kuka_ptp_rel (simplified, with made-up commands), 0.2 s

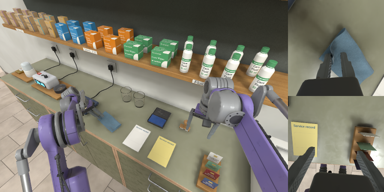R joints -23 13 86 -3 83 23, 450 13 212, 0 0 -100, 0 -100 0, 80. L joints 54 40 116 34 91 -11, 402 581 23, 32 -35 -88, 60 -64 48, 17. Torso joints 291. Camera 31 42 726, 65 37 -67, 50 -87 0

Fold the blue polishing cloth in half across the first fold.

R: PTP_REL {A1 -0.01, A2 -0.05, A3 0.00, A4 0.00, A5 -0.01, A6 0.01}
L: PTP_REL {A1 0.50, A2 -1.04, A3 -1.15, A4 0.08, A5 0.35, A6 -1.54}
